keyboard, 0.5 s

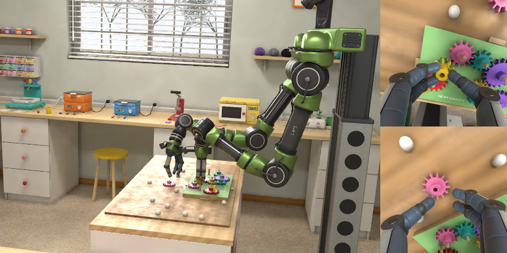R -51 605 1910, 1 100 1, 57 -1 82, 28, tips 0 -23 146, 12 22 146, -12 22 147. L 71 581 1802, 0 100 0, 1 0 100, 12, tips 0 15 145, 12 -14 147, -12 -14 146. Base. Camera 1434, 1 20 98, 100 -4 0

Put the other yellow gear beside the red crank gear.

R> a7 f4 s4 e1 x1 L> x12
